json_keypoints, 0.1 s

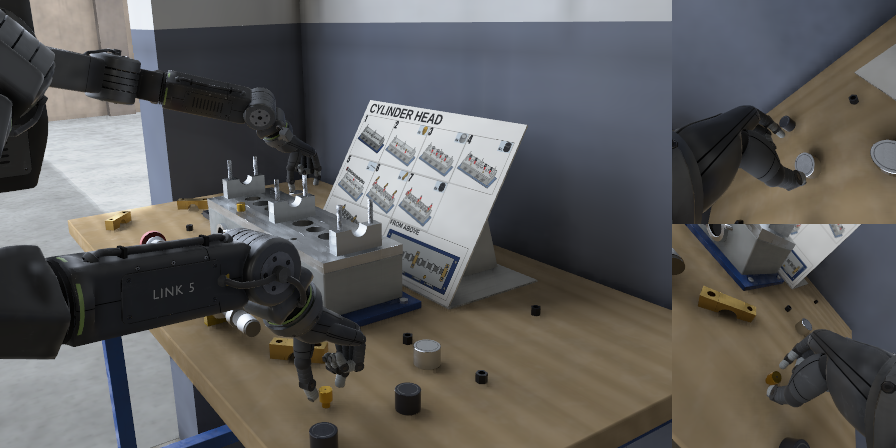R 345 -392 30, -1 0 -100, 98 18 -1, 17, tips 12 19 104, 13 59 106, 5 37 62, -8 34 56, -18 33 50. L 700 307 75, 0 0 -100, -98 -17 0, 36, tips 12 -6 105, 12 -73 105, 5 -36 62, -8 -33 55, -18 -32 50. Base. Camera 4 -1003 442, 49 82 -30, 85 -52 -3
{"right": {"points": [346.1, -392.6, 149.5, 327.1, -395.6, 29.7, 363.5, -388.8, 29.4], "thumb": [12.5, 18.5, 104.4], "index": [12.5, 59.0, 105.8], "middle": [5.3, 37.1, 61.9], "ring": [-8.4, 34.0, 55.6], "little": [-17.8, 32.7, 50.1]}, "left": {"points": [700.1, 306.9, 194.7, 672.7, 302.1, 74.6, 727.8, 311.8, 74.7], "thumb": [12.4, -6.1, 104.8], "index": [12.3, -72.9, 105.4], "middle": [5.4, -36.4, 62.5], "ring": [-8.4, -33.4, 55.4], "little": [-18.0, -32.4, 49.9]}, "base": [0.0, 0.0, 0.000]}

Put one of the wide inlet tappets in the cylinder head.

{"right": {"points": [346.0, -392.5, 142.8, 330.5, -394.9, 22.9, 360.2, -389.4, 22.8], "thumb": [12.5, 22.5, 104.4], "index": [12.5, 52.0, 104.8], "middle": [5.2, 37.1, 62.0], "ring": [-8.4, 34.0, 55.0], "little": [-17.4, 32.4, 50.3]}, "left": {"points": [700.0, 307.3, 194.6, 673.0, 302.5, 74.5, 727.5, 312.1, 74.6], "thumb": [11.8, -6.3, 104.5], "middle": [5.4, -36.5, 62.0], "little": [-17.8, -32.3, 49.8]}, "base": [-0.1, 0.2, 0.001]}
